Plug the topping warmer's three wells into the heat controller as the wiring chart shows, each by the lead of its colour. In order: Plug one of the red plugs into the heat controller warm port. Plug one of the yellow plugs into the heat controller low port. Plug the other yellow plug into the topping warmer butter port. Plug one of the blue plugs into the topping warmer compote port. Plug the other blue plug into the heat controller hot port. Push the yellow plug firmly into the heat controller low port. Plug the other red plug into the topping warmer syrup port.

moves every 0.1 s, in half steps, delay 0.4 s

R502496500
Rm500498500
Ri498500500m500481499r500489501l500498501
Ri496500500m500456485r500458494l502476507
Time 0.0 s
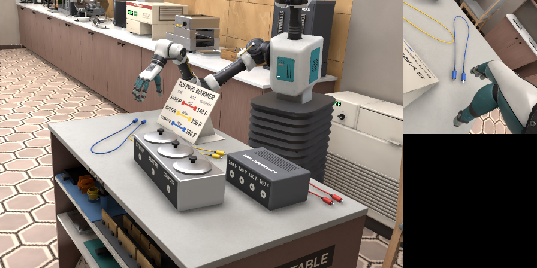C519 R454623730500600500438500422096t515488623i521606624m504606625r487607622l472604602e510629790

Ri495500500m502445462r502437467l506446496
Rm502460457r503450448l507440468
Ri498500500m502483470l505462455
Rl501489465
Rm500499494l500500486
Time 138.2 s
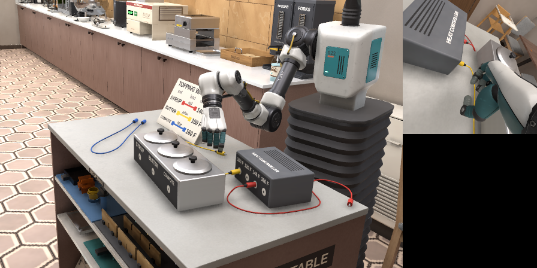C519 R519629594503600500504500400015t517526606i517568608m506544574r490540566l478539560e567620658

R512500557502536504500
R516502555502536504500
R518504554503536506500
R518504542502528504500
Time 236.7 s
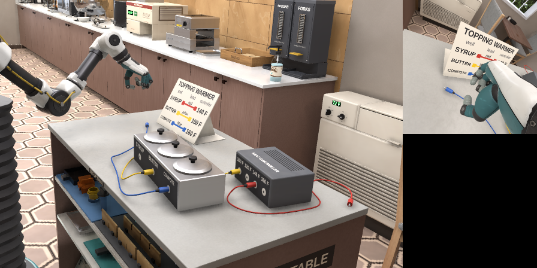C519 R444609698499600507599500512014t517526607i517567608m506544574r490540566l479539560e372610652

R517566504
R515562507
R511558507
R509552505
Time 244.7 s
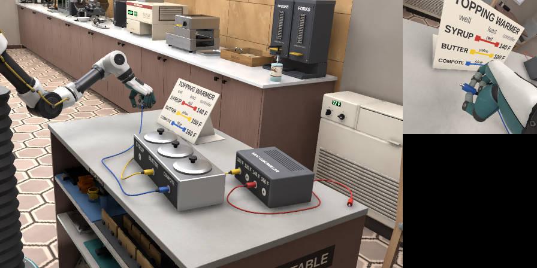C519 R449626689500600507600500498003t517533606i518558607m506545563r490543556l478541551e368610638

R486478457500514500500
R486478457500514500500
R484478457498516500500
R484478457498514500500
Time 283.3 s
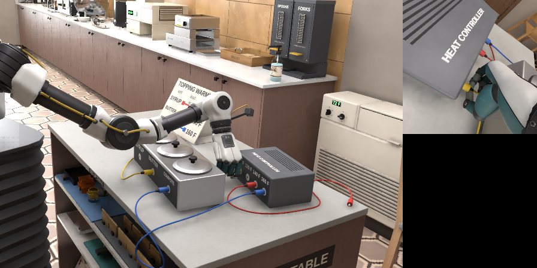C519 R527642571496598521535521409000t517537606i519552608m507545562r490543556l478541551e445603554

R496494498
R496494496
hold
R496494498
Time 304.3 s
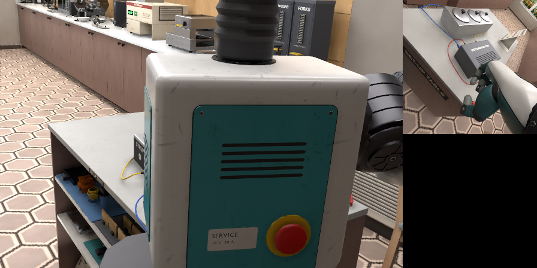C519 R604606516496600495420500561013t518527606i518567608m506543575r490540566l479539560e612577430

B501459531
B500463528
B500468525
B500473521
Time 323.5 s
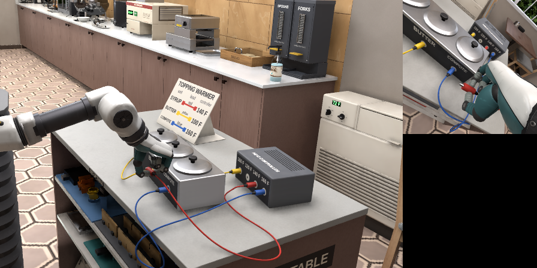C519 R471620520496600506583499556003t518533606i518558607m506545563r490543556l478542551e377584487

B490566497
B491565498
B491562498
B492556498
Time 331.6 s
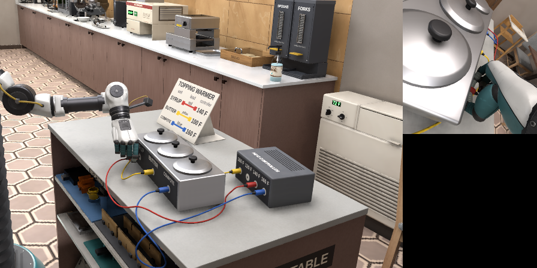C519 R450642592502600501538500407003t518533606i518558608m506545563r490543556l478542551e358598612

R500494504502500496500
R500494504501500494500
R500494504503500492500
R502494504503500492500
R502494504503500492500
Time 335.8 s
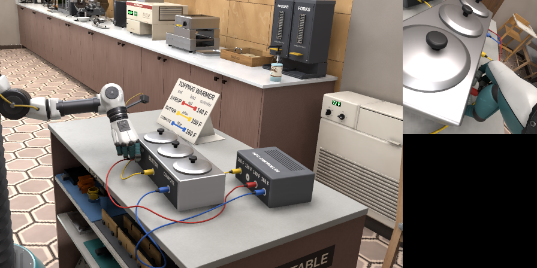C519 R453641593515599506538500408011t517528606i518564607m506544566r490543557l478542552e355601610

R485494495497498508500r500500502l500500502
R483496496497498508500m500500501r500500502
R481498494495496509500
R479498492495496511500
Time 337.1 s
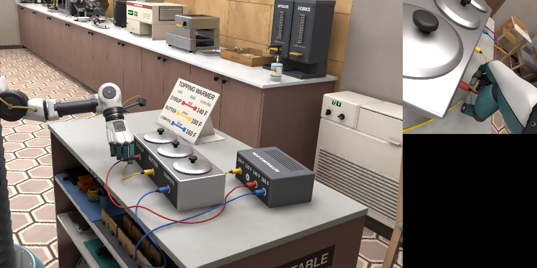C519 R447642591505600502541500409010t518529607i518565608m506544574r490540566l479539559e354603608

Ri501495500
Rt500502500i501495500
Rt500503500i500495500
Rt500503500i500500499
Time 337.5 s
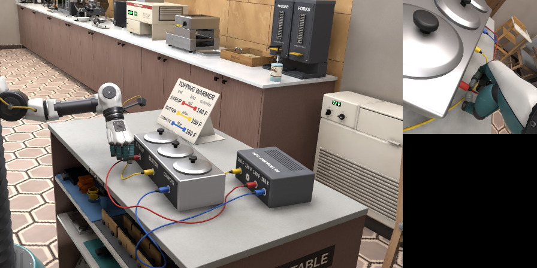C519 R447642591505600502541500409003t518534607i518559608m506544574r490540566l479539559e354603608

Rt500499499i500499499
Rt500502498i501496498m500500499r500500499l500500499
Rt501504497i501493497m500500497r500500497l501500497
hold
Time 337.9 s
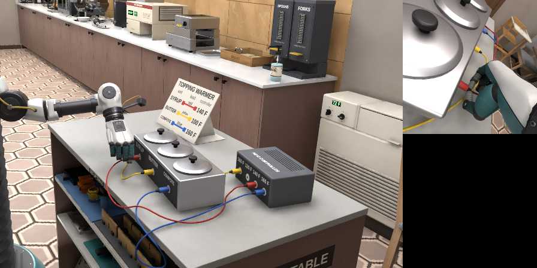C519 R447642591505600502541500409000t517536607i519554609m506544574r490540566l479539559e353603608

Rm500500497r500500497l501500497
Rm500500497r500500497l500500498
Rm500500497l500500498
Rm500500497r500500497l500500498
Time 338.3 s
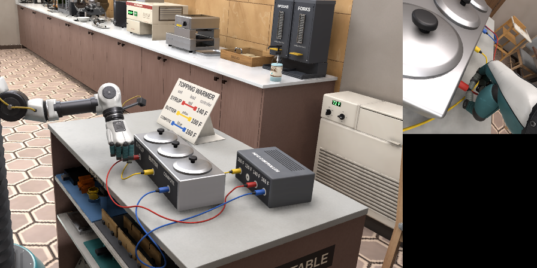C519 R446642591505600502541500409000t518536606i519553608m507544572r490540564l479539557e353603608

hold
R498496502m500500497r500501497l500501498
R500496502
R502496504m500500497r500501498l500501498
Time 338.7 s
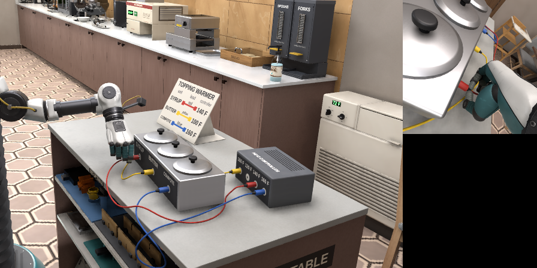C519 R446642591505600502541500409000t518536606i519553608m507544568r490540560l479539554e353603608

R503496506
R505494506
R507494507m500501499r499501499l500501499
R507494507
R509494509
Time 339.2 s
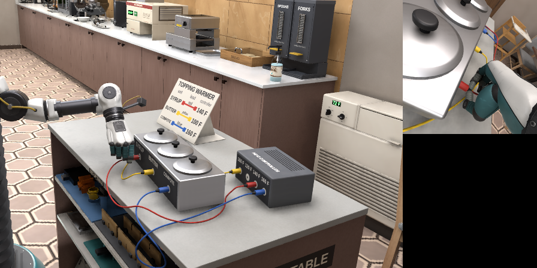C519 R447642591504600502541500409000t517536606i519553608m507544564r490541557l479541552e354602608

R507494507
R509494507
R509494509
R511492511
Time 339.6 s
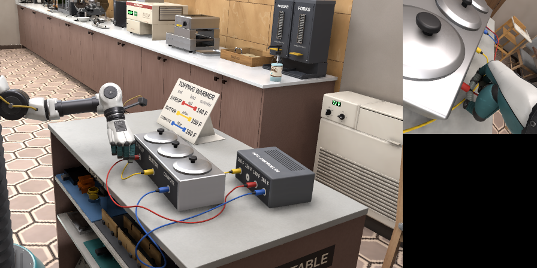C519 R447642591505600502541500409000t517536606i519553608m507545563r490542556l478542551e354602609

R513492511
hold
hold
hold
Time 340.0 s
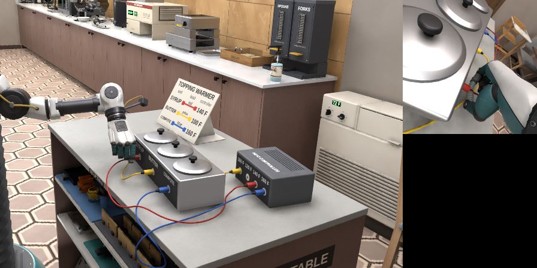C519 R448642591504600502541500409000t516536606i519553608m507545563r490542556l478542551e355601610

R505496508
R503496506
R498498504
R498498502
R494498501
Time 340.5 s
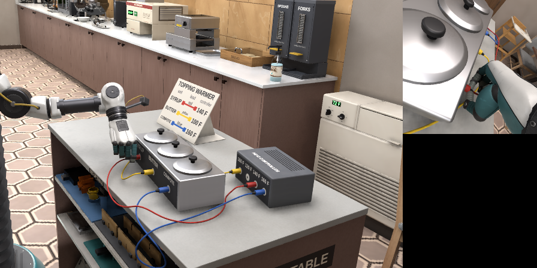C519 R449642592504600502541500409000t517536606i519553608m507545563r490542556l478542551e356600610

R492498499
hold
Rt500503499i501496498r500501500l500500501
Rm500500501
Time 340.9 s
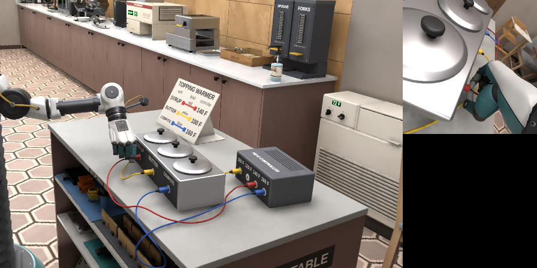C519 R449642592505600502541500409000t517536605i519553608m507545563r490542556l478542551e355601610

Rt500504499
Ri501495498
Rt500501503i499498502m500500501r500500501
Rt502484515i497516515m500499504r500499504l501498502
R496496498t498463519i496543517m500500506l501497504
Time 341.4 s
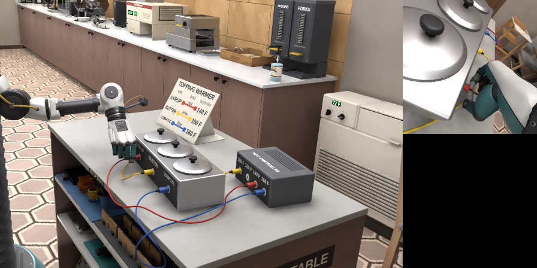C519 R448642591505600502541500409000t518536605i519553608m507545563r490543556l478542551e355602609

Rt499458513i497549510m499499508r500498507l500499504
R498494500t498472503m499500506l500499503
Rt498485497m500500504r500499505
Rt498493498m500500502r500500502l501500502
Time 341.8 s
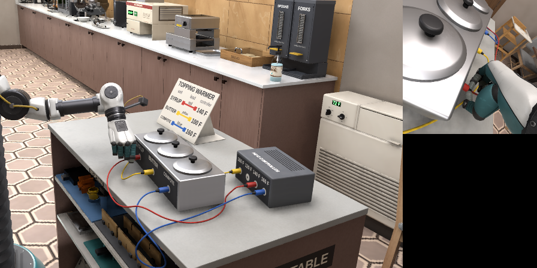C519 R448642591504600502541500409002t518533611i518556614m507544565r490542558l478541552e355602609

Ri501501500l501500502
hold
Rl500500502
hold
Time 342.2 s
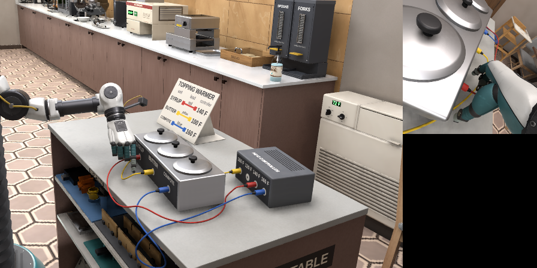C519 R448642591505600502541500409067t517492624i515604624m506544573r490540565l478539557e354602609

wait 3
R498494502
R498492502
R496486500
R496480498
R496472498
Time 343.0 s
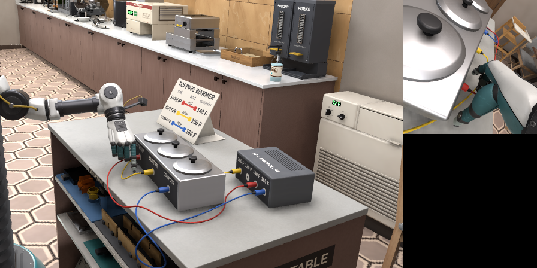C519 R448642591505600502541500409072t515488623i516605624m506544574r490540566l479539560e354602609

R496466500
R494456503
R492448505
R489438509
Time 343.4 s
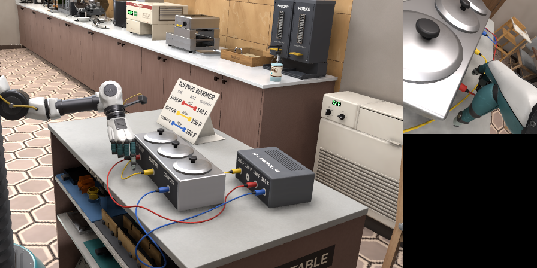C519 R447639591505600502541500409072t515488623i516605624m506544574r490540566l479539560e355602609

R481432514
R478430520500498500500
R475436527500492500500
R471444533500488500500
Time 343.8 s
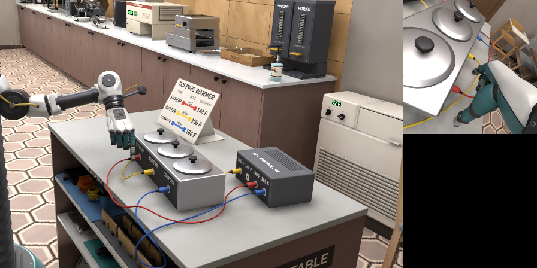C519 R447631591505600502541500409072t515488623i516605624m506544574r490540566l479539560e355601608

R466448540500482500500
R464450544500480500500
R461454550500480500500
R458458557500480500500
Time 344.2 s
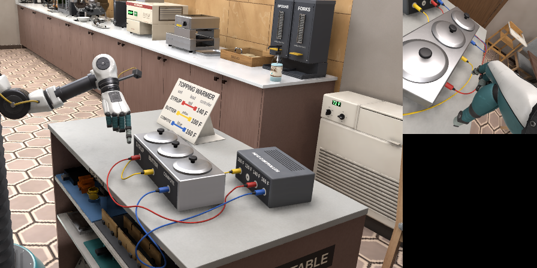C519 R443618596505600502544500410072t515488623i516605624m506544574r490540566l479539560e355601610

R452462563500480500500
R447466570502478500500
R441472576502478500500
R454482563500484500500
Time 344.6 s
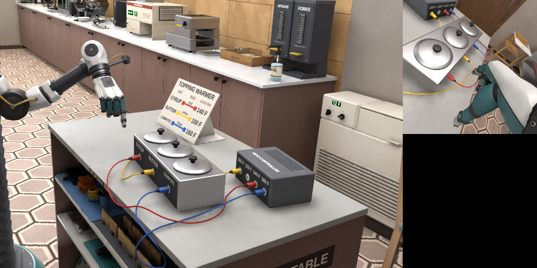C519 R435609605505600503556500417072t515488623i516605624m506544574r490540566l479539560e353603615

R475490535
R493496509500498500500
hold
hold
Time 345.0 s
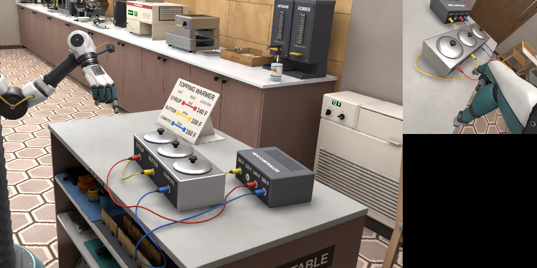C519 R425603619505600504567500426072t515488623i516605624m506544574r490540566l479539560e346606626

R519510470500508500500t500505501i499495501
R540522440500516500500t500512501i499489501
R550530422500520500500t500515500i500487501
R549530427500522500500t500513496i500487494
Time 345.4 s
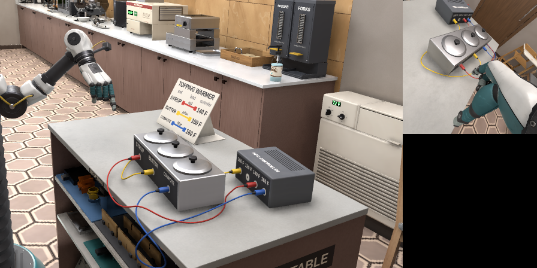C519 R424603621505600504569500427072t515488623i516605624m506544574r490540566l479539560e344606631

R544534435500522500500t500511491i500487487
R538536444500520500500t501512484i501488483
R531538453498520500500t501510486i502490488
R530538459498520500500t501511491i502490495
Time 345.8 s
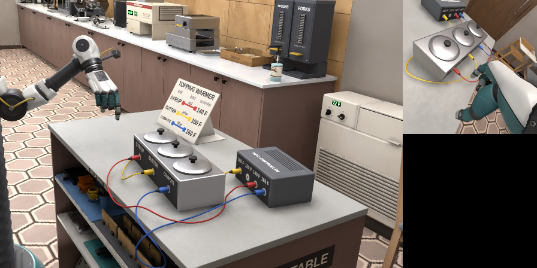C519 R432608610505600504561500421051t515501624i515592625m506544574r490540566l479539560e348606620

R525542467500518500500t501510497
R521546472500512500500t500505499i500495500
R518552478i500495500
R516556482500502498500
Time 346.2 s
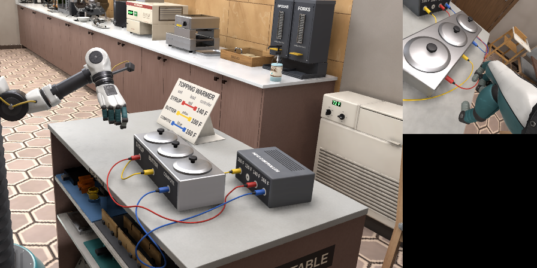C519 R440616598504600503548500412028t517516608i517576608m506544574r490540566l479539560e353603611

R511554487t500501500
R505546491t500503500
R502536496t501504500
R500530500t500501500i500498500m500500499l500500499
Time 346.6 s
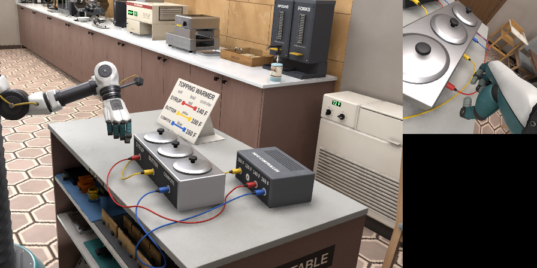C519 R445627592504600503542501409018t517523606i517568608m506544574r490540566l479539560e355602608

R498524502t500502500i500500501m501500500l501500500
R498520504i500498499m500500499
R498516502t500501500i500501500m500500501
R498514500
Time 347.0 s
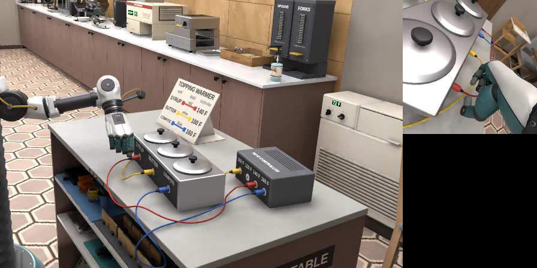C519 R446636590505600503541501409014t517526606i517567608m506544574r490540566l479539560e354602607

R498506500
hold
hold
hold
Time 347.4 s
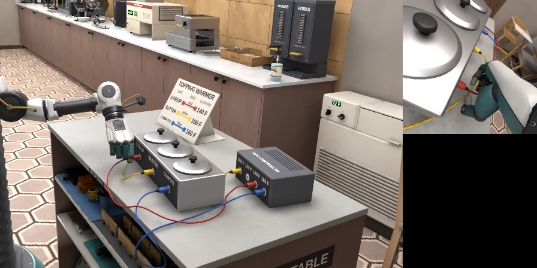C519 R446641591505600503541501409012t517527606i517566608m506543574r490540566l479539560e353603608

hold
R498498502t501505500i501495500
R500498502
Ri500495500
Rt500502500i500495500
Ri501495500
Rt500502500i501495500
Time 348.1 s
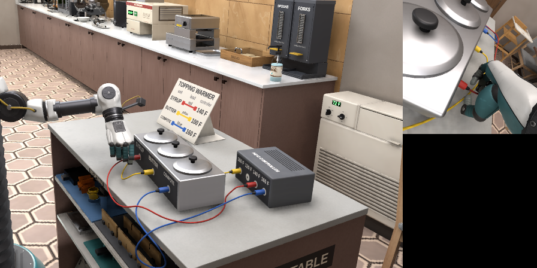C519 R447642591505600503541501409011t517528606i518566608m506543575r490540566l479539560e353603608

Rt500503500i501495500
Rt500503500i500495500
Rt500503500i500495500
R498496502t500503500i500499500
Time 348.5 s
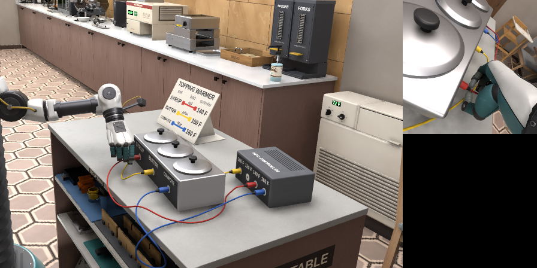C519 R447642591505600503541501409003t518533606i518559608m506543575r490540566l479539560e353603608

R500496504t500499500i500499499
R503496506t500502498i501496497m500500499r500500499l500500499
R507494505t500504498i501494497m500500497r500500497l500500497
R507492505t501504498
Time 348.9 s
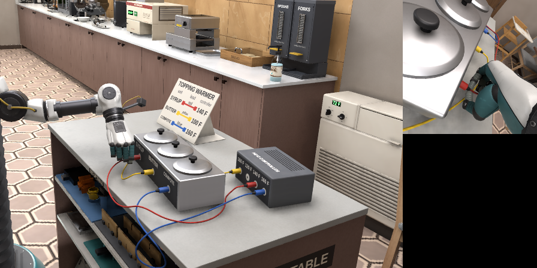C519 R447642591505600503541501409000t518536607i519553609m506543574r490540566l479539560e353603608

R507492507t501504498i501495497m500500497r500500497l501500497
R507492509i501495497m500500497r500500497l501501498
R509494509m500500497l501501498
R509494509m500500497r500500497l500500498
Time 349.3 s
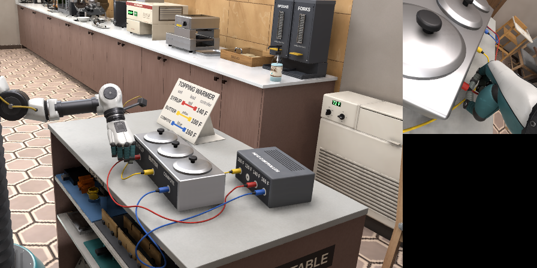C519 R448642591505600503541501409000t516536606i519553608m506544573r490540564l479539558e354602609

R509492509m500500497l500500498
R509490509i501495497m500500497r500501497l500500498
R511490511
Rm500500497r500501498l500501498
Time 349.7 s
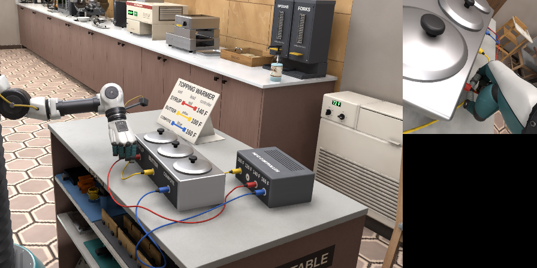C519 R448642592504600503541501409000t516537605i519552608m507544569r490540561l479540555e355601610

R511490511
hold
Ri501494497m500501499r500501499l500501499
hold
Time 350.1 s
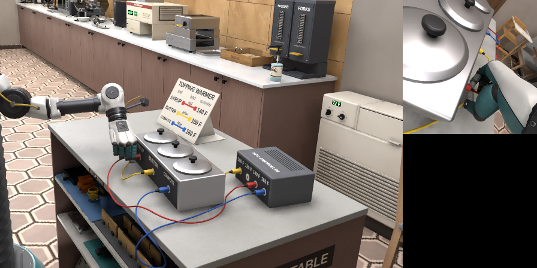C519 R449642592504600503541501409000t516537605i519553608m507544566r490541558l479540553e356601610

hold
R509492509t502504498r499501499
R507494507
R505496506
R502496504
R500496502
R498496502
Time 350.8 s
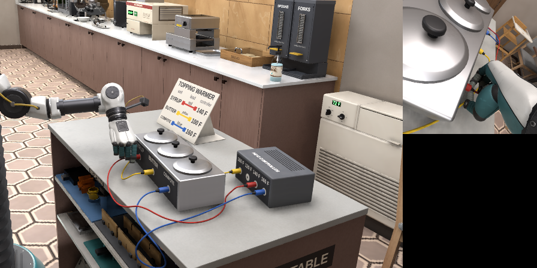C519 R449642592504600503541501409000t516537606i519553609m507545563r490542556l478542551e356601610

R498496502
hold
hold
R498494502
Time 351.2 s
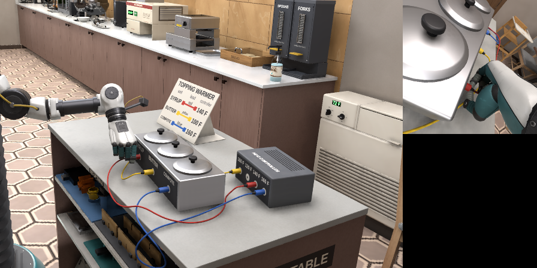C519 R449642592505600503541500409000t517537605i519552609m507545563r490543556l478542551e355601610

Rt500499500i500501498m500500502r500499502l501499503
Rt500494501i499510499m500499504r500498507
Rt500492501i499514500m500499509r500498506l500499505
Rt500492501i499513500l500499504
R496496500i499507500m499500506r500500502
Ri499502500r500500502l500500502
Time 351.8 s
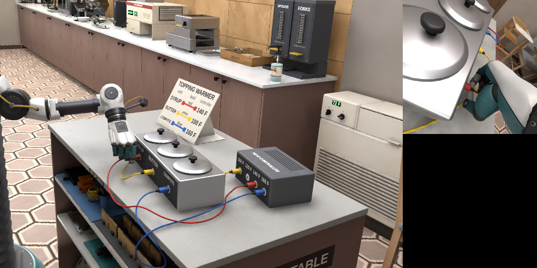C519 R448643592505600503541501409000t518537605i519552608m507545563r490542556l478541551e355602609

R496494500t499494500i499504500m500500502l500500502
R494486499t499495500r500500502
R494476499r500500502
R494470499l500500501
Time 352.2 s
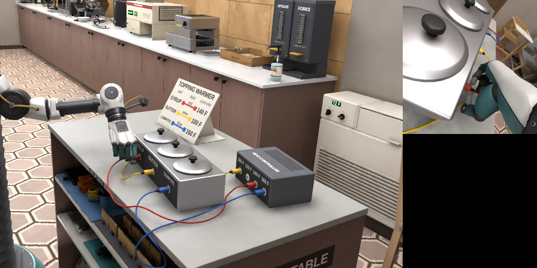C519 R448642592505600503542501409012t517528606i518567608m506543572r490540562l478540556e355602609

R494462501
R494454501l501499501
R496456500
hold
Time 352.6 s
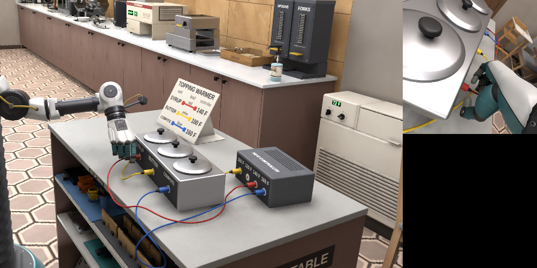C519 R448640591505600503542501409019t517523606i517571608m506543574r490540565l478540558e354602609

hold
R498496500
hold
hold
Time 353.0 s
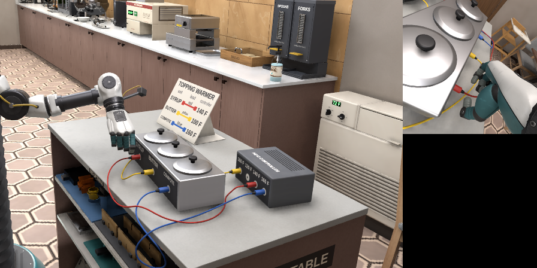C519 R447633591505600503542500409019t517523606i517571608m506543574r490540566l479539559e355601608

hold
R491468509t498490504i498511506
R484440516t499485513i498520517
R478424524t499477517i499531515
R475432529t500474511
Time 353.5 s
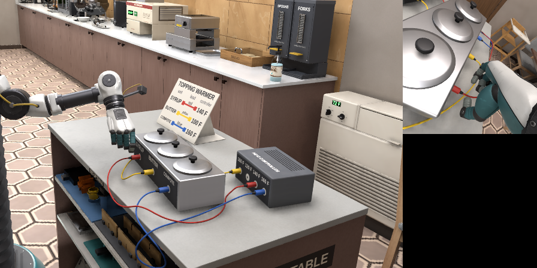C519 R447632591505600503542501409019t517523606i517571608m506543574r490540566l479539560e355601608

R473438535500494500500i501511499
R468444537500488500500
R462450540500486500500t500497499
R459452546500486500500
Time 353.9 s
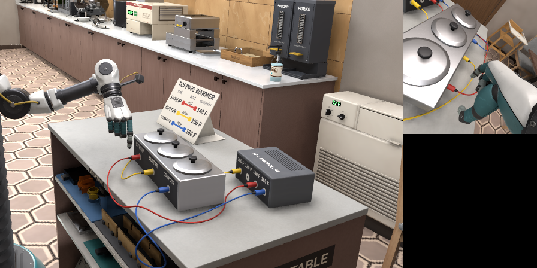C519 R444621594505600503542500409054t515503623i514600625m506543574r490540566l479539560e356601609

R453456553500484500500
R450458557500484500500
R444464562502484500500
R446470560502486500500
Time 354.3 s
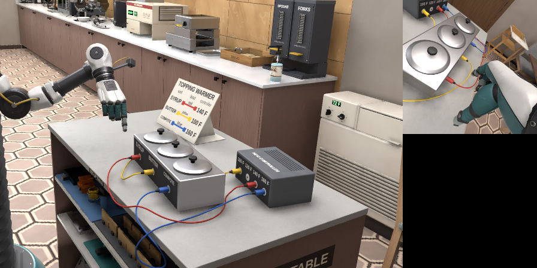C519 R438611602506600503548500412069t515489623i515601625m506543574r490540566l479539560e354602614

R462482540
hold
hold
R500498498500500500500
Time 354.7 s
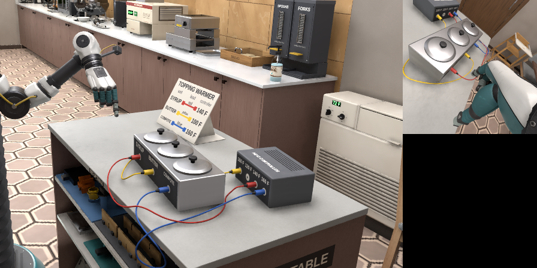C519 R428603614506600504558500418069t515488623i515601625m506543574r490540566l479539560e350604623

hold
R496496502
hold
hold
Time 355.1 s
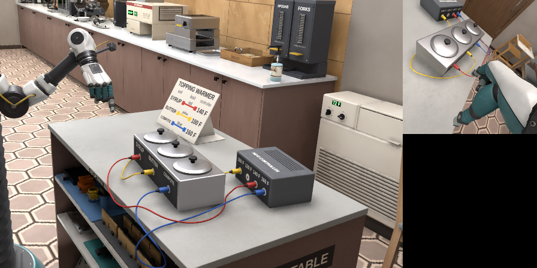C519 R425602617505600505559500420069t515488623i515601625m506543574r490540566l479539560e347605628

hold
hold
hold
hold
